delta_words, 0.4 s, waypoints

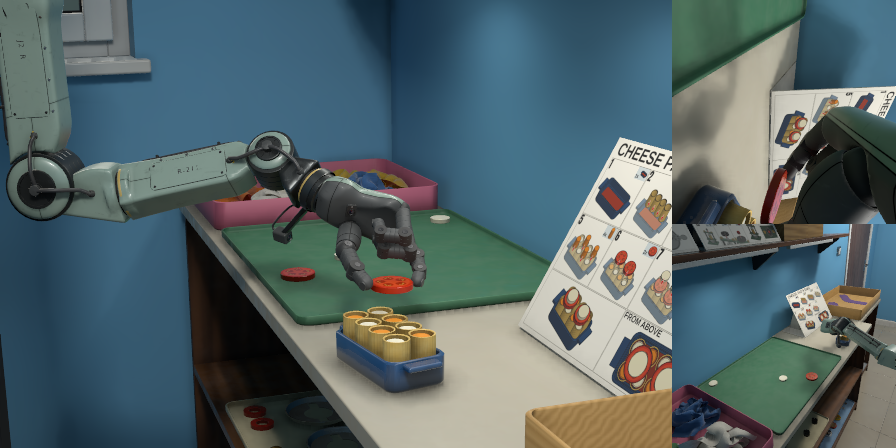R 66 405 1409, 20 51 -84, 97 3 25, 34, tips 19 19 148, 20 91 150, 8 53 79, -13 51 70. Base. Camera 501, 0 23 97, 100 2 0

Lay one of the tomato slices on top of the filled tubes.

R right 3 up 1 near 77 cw 2 close 15t501506500i501494500m500500500r500500500
